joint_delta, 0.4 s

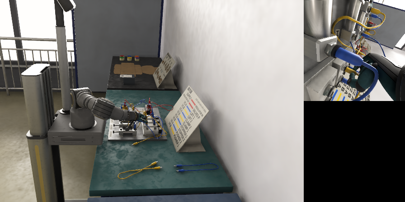R joints 64 77 59 141 -28 -29 -137, 438 157 79, 88 11 -47, -10 99 4, 1, tips 15 28 91, 16 46 92, 6 38 53. Torso joints 593. Base. Camera 308 -1295 832, 9 92 -39, 100 -8 6

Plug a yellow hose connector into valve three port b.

R498500499500500497499499t502518490i504484488m500499501 B500500500
